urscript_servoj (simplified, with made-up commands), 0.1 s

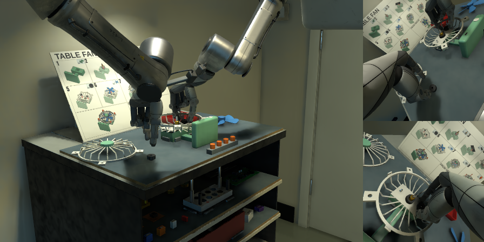R joints 81 36 -123 99 15 -43 116, 632 -58 64, 1 -1 -100, 95 30 0, 13, tips 15 29 134, 17 69 135, 7 47 69, -11 45 61. L joints 70 53 -120 120 0 -53 113, 519 146 68, 0 0 -100, -95 30 0, 19, tips 14 -26 134, 16 -75 135, 7 -46 80, -11 -44 71. Torso joints 833. Camera -245 675 346, 75 -62 -25, -64 -77 -2
right: servoj([1.4162, 0.6213, -2.1542, 1.7351, 0.2672, -0.7428, 2.0321])
right: rq_move(223)
right: set_thumb([0.015, 0.029, 0.134])
right: set_index([0.017, 0.069, 0.135])
right: set_middle([0.007, 0.047, 0.069])
right: set_ring([-0.011, 0.045, 0.061])
left: servoj([1.2130, 0.9279, -2.0888, 2.0934, 0.0081, -0.9321, 1.9732])
left: rq_move(209)
left: set_thumb([0.014, -0.026, 0.134])
left: set_index([0.016, -0.075, 0.135])
left: set_middle([0.007, -0.046, 0.080])
left: set_ring([-0.011, -0.044, 0.071])
set_torso([0.833])

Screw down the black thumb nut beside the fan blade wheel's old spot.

right: servoj([1.3979, 0.6819, -2.1595, 1.6058, 0.0564, -0.2987, 1.8019])
right: rq_move(221)
right: set_index([0.017, 0.070, 0.135])
right: set_ring([-0.011, 0.045, 0.062])
left: servoj([1.2151, 0.9292, -2.0890, 2.0956, 0.0100, -0.9324, 1.9724])
left: set_thumb([0.014, -0.025, 0.134])
left: set_middle([0.007, -0.047, 0.080])
set_torso([0.832])
